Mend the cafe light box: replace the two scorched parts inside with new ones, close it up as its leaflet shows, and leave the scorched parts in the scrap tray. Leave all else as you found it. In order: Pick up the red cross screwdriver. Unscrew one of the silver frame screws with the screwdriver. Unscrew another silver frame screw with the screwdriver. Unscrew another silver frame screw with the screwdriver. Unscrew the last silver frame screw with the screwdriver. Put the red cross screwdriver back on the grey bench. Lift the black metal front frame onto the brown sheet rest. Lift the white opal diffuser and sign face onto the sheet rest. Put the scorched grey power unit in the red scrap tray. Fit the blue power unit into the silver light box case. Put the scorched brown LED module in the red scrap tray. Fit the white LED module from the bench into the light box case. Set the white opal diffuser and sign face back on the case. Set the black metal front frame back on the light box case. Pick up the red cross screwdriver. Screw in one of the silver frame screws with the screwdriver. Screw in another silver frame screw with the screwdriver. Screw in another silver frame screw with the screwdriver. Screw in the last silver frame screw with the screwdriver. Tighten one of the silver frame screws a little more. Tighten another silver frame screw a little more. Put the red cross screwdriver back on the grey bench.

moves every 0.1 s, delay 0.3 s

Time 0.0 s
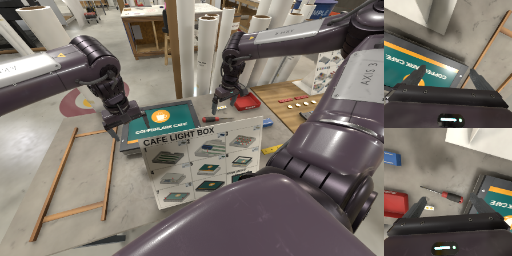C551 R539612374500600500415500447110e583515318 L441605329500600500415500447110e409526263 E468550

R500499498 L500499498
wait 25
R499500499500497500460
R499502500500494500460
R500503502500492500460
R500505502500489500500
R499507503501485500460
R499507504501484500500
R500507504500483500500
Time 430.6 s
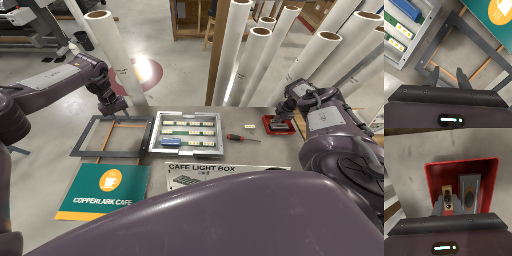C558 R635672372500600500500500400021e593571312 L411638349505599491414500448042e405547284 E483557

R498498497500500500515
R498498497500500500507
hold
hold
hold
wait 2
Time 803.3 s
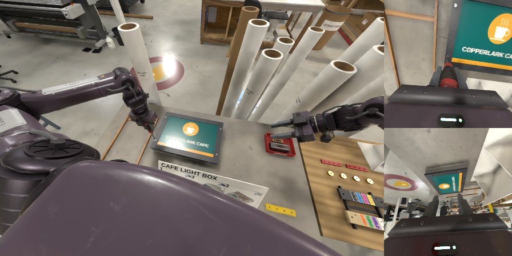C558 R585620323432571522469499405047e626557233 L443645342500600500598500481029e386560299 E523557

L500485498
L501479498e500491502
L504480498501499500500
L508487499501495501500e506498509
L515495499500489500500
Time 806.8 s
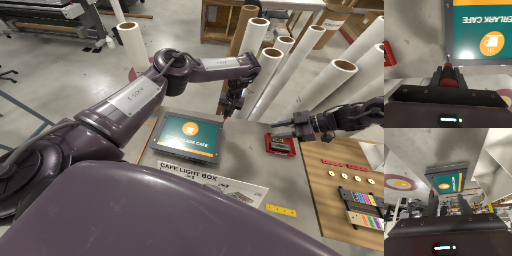C558 R584619322432570522469499405047e625557231 L546641361500600500406500535029e485552324 E523557

L496499499
L495500499
L495500498
hold
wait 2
L498500498
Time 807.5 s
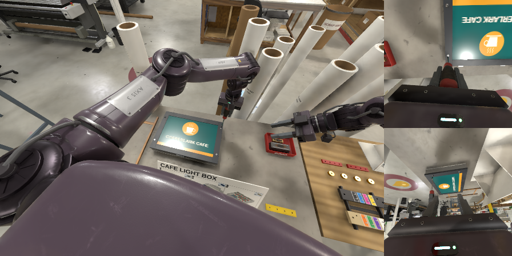C558 R584619322432570522469499405047e625557231 L545641362500600500406500535029e484552325 E523557

L497502498
L496504498
L496504499
L497504499
L498504498
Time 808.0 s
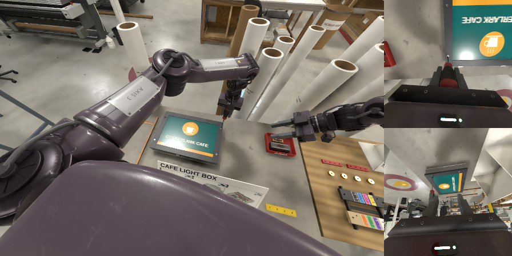C558 R584619322432570522469499405047e625557231 L545643361500600500406500535029e484553325 E523557

L497504498
L497505499501502500500
L497505499500510500500e506500497
Re499499505 L497505500500520500500
L498505501500532500500
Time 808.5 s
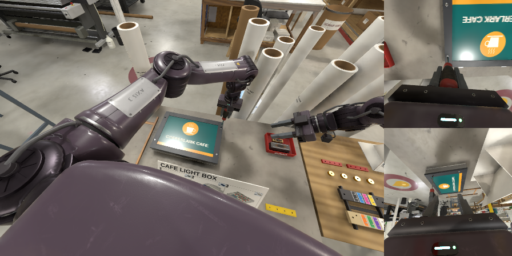C558 R585619322432570522469499405047e625557232 L545644362500600500407500536029e484554325 E523557

L498505501501541500500
L499504500501545500500
L499504500501544500500
L499504500501537500500
L498504500501527500500
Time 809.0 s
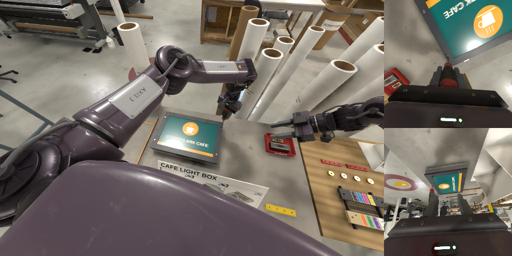C558 R585619323432570522469499405047e625557232 L546645363500600499445501584029e486550324 E523557

L498504500501514500500
L498504500501505500500
hold
hold
L498504499502522499500
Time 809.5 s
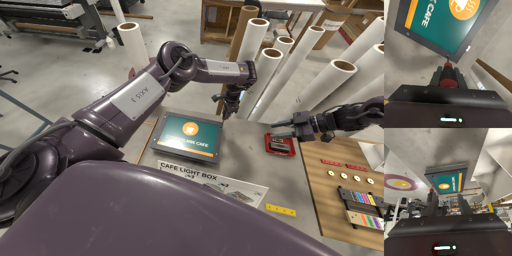C558 R585619323432570522469499405047e625557232 L546645363500600499483501599029e487548323 E523557

L498504499501544499500e501503500
L498504500501551500500e503506499
Re499499504 L498504500501548500500e503506498
L498504499501530500500
L498504500501511499500
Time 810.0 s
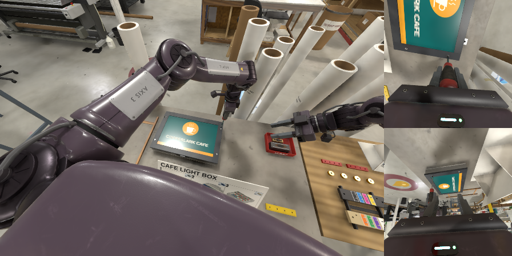C558 R585618323432570522469499405047e625556232 L546643363500600499543501590029e487546323 E523557

hold
hold
L498504499501522500500e503505499
L498504499501543500500e503505499
L498504499501551500500e502504499
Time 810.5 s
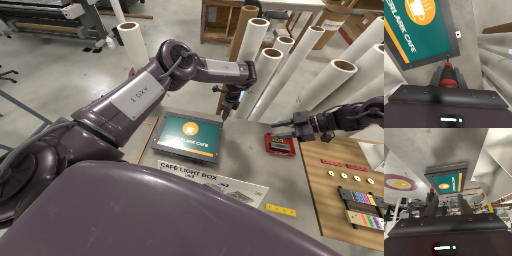C558 R585619323432570522469499405047e625556232 L546644363500600499562501579029e487547324 E523557

Re499498504 L498504499501549499500e503504499
L498504499501530499500
L498504499501511499500
hold
hold
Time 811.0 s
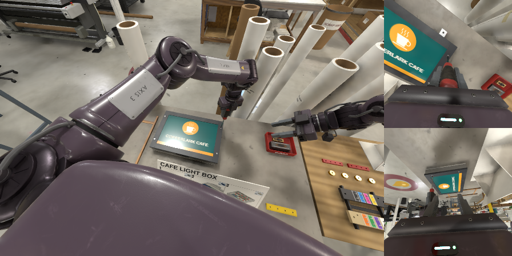C558 R585619323432570522469499405047e625556232 L546645363500600500598500518029e487546323 E523557

L499503499500521500500e504506498
L499503499500543500500e504506498
Re499498505 L498503498500551499500e503505499
L498504498501549499500e502504500
L498504498500531499500
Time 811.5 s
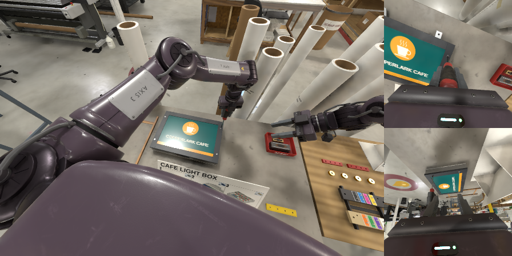C558 R585617323432570522469499405047e625556232 L546643363499600499597501475029e487545323 E523557

hold
hold
hold
L498503498500523500500e502505499
Re499500504 L498503498500544499500
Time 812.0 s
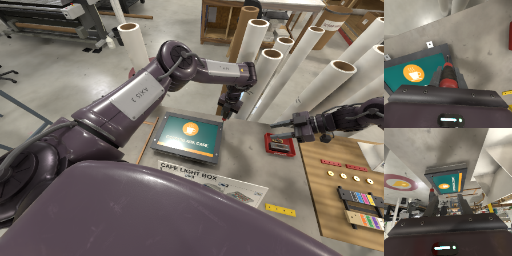C558 R585620323432570522469499405047e625557232 L546645363500600500582500442029e487547323 E523557

L497504498500552499500e501504500
L497504498500549500500
L497504498500530500500
L498504499500511500500
L498504499500503500500
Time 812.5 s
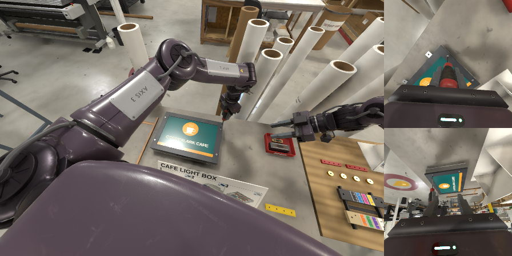C558 R585620323432570522469499405047e625557232 L546645362500600500521500402029e487546324 E523557

hold
L497504498500504500500e501508500
Re499501504 L497504498500522500500e500509500
L497504498500542500500e501506500
Re499497504 L496504499500551500500e503504499
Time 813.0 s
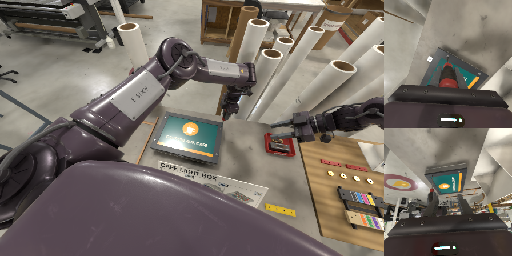C558 R585619323432570522469499405047e625557232 L546644362499600500515500401029e487545323 E523557

L496503499500549500500e502506500
L496503500500531500500
L497503499500512500500
L497503499
hold
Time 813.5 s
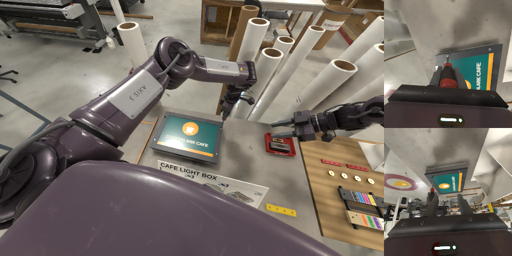C558 R585619323432570522469499405047e625556232 L546644362500600500444500417029e486545324 E523557

R498500500e499506504 L497504499
L497501499
L497498499
L497494499
L497491499
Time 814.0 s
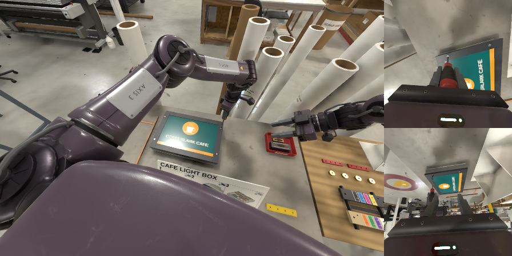C558 R585617323432571522469499405047e625556232 L546642362500600500442500418029e486544324 E523557

R498499497 L497490499501496500500
L497490498501491500500
L498495496501484500500
L497501498500476500500
L499501500499468500500
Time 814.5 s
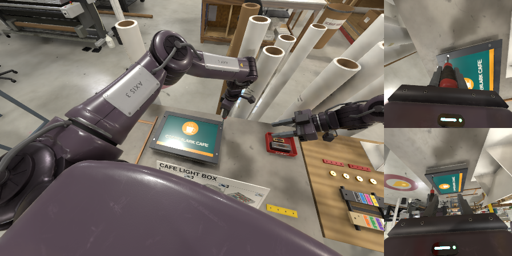C558 R584617322432570522469499405047e625556231 L546640362500600500450500413029e484543324 E523557

L499501501500461500500
L498500499500455500500
L497499498500451500500
L497499497500449500500
L498499497500449500500e505507497
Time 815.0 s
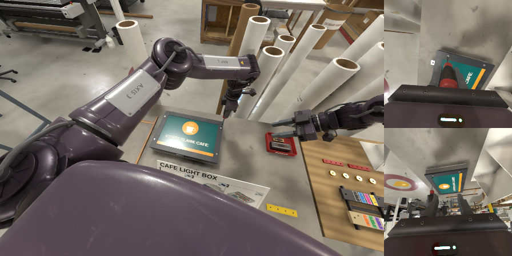C558 R584618322432570522469499405047e625556231 L546640362500600500510500401029e484547324 E523557

Re499500505 L498499499500449500500e506502497
L498498500500449500500e506501496
Re498496506 L498498500500448500500e506501497
L497500498500448500500
L498499499501448500500e506503497
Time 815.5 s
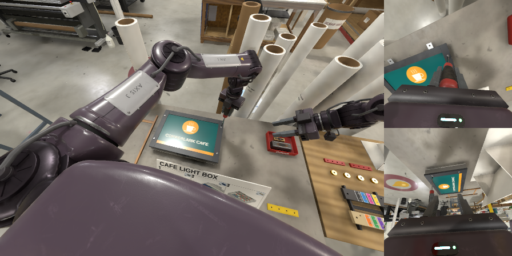C558 R585615322432571522469499405047e625554231 L546637362500600500592500461029e484546324 E523557

Re499502506 L497501498500450500500e506502496
L498497499500453500500
L497499499500458500500e506501497
Re499501505 L496502498500465500500
L497497499500472500500
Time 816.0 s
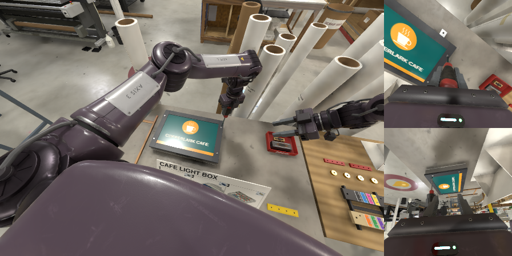C558 R585616322432570522469499405047e625556231 L546639363500600500589500545029e485550324 E523557

L497498499500480500500
L496501498500488500500e505502497
L497499498500494500500
hold
hold
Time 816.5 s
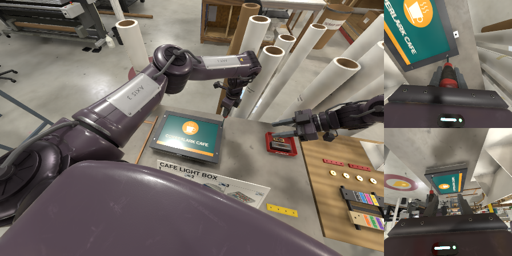C558 R584617322432570522469499405047e625556231 L546640363500600500559500580029e485549324 E523557

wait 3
L497498498
hold
hold
L498499498
hold
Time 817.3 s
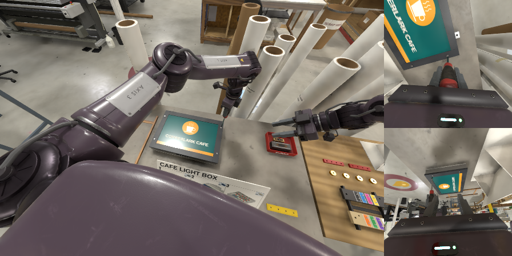C558 R585617322432570522469499405047e625555231 L546639363500600500558500581029e485549324 E523557

hold
L496500497
L496501497
L497503498
L497504498
L497505497
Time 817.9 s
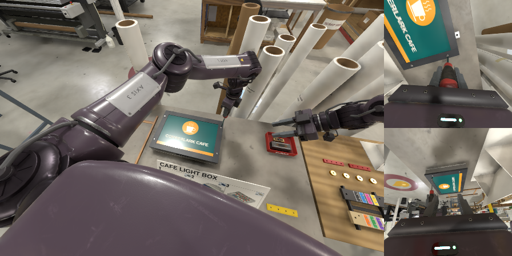C558 R584617322432570522469499405047e625555231 L546640362500600500558500581029e484549324 E523557

L497505498
L497504498
L498504498500503499500
L498505498500517499500
L499505498500533500500
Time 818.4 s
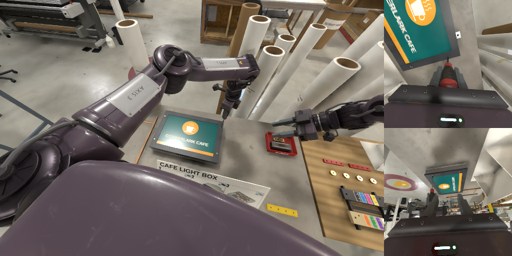C558 R585617322432570522469499405047e625556231 L545642362500600500558500582029e485550324 E523557

L499505498500541500500
L499505497500540500500
L499505497500526500500
hold
hold
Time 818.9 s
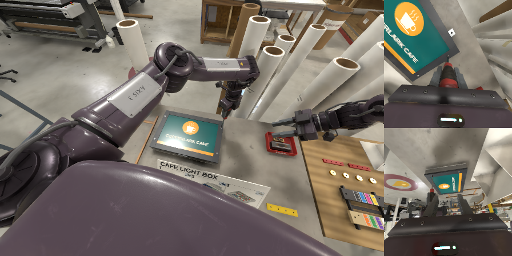C558 R585617323432570522469499405047e626556232 L546642363500600500588500548029e486547324 E523557

hold
L498505497500520499500
L498505497499535499500
L498505498499526500500
L498505498500511500500
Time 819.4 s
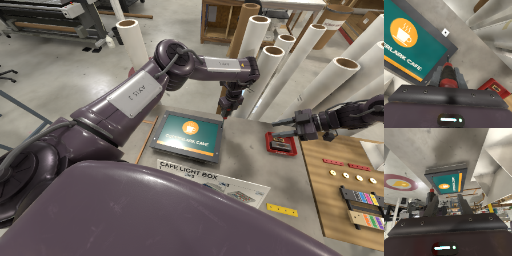C558 R585617323432570522469499405047e625556232 L546642362500600501595500532029e486546324 E523557

hold
hold
R498499500 L498504497500520500500
L498504497500535500500
L498504497500527500500
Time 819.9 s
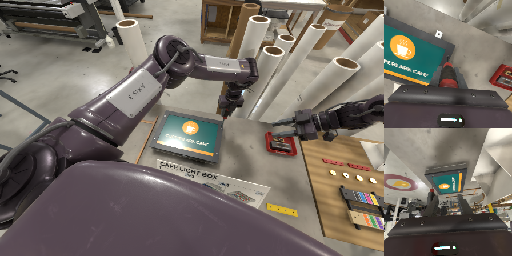C558 R585617323432570522469499405047e625556232 L546642362500600500600500505029e486545324 E523557

hold
hold
hold
L498504499499515499500e502510500
L498504498499525499500
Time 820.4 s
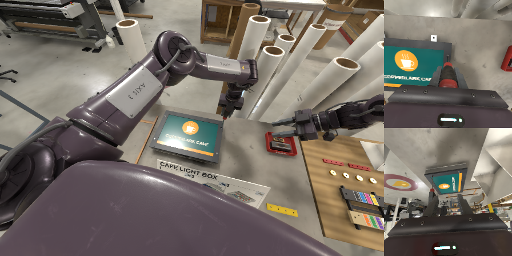C558 R585617323432570522469499405047e625556232 L546642362499600500596501473029e486543323 E523557

L499504498500519499500
L499503498
hold
hold
L499503498500514499500e503508499
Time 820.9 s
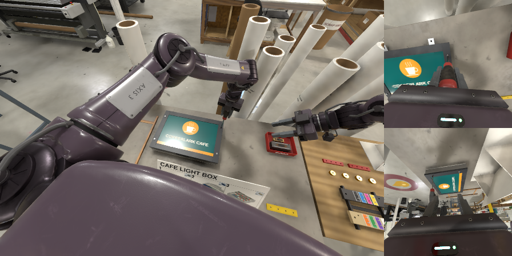C558 R585617323432570522469499405047e626556232 L546642362499600500588501452029e486544324 E523557

Re499501504 L499503498500525499500
L498503498499520499500
hold
hold
hold
